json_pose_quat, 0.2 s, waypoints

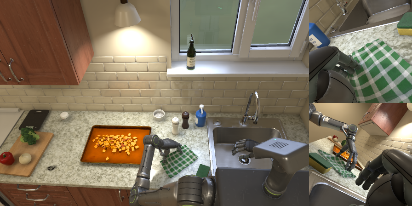R 545 -39 988, 11 60 -79, 15 78 61, 40, tips 18 26 148, 25 84 149, 5 84 149, -15 85 145, -33 88 130. L 561 366 930, -5 -8 -100, -60 80 -4, 114, tips 18 11 148, 26 -123 149, 4 -123 149, -15 -124 145, -33 -122 123. Camera -384 311 2292, 73 11 -68, 9 -99 -7
{"right": {"position": [0.545, -0.039, 0.988], "rotation": [0.029, 0.087, 0.942, 0.324], "gripper": 0.040, "thumb": [0.018, 0.026, 0.148], "index": [0.025, 0.084, 0.149], "middle": [0.005, 0.084, 0.149], "ring": [-0.015, 0.085, 0.145], "little": [-0.033, 0.088, 0.130]}, "left": {"position": [0.561, 0.366, 0.930], "rotation": [0.036, 0.317, -0.947, 0.031], "gripper": 0.114, "thumb": [0.018, 0.011, 0.148], "index": [0.026, -0.123, 0.149], "middle": [0.004, -0.123, 0.149], "ring": [-0.015, -0.124, 0.145], "little": [-0.033, -0.122, 0.123]}}

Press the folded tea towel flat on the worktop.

{"right": {"thumb": [0.018, 0.027, 0.148], "middle": [0.005, 0.084, 0.150], "little": [-0.032, 0.088, 0.130]}, "left": {"position": [0.562, 0.365, 0.929], "rotation": [0.035, 0.317, -0.947, 0.034], "thumb": [0.018, 0.008, 0.148], "index": [0.025, -0.123, 0.149]}}
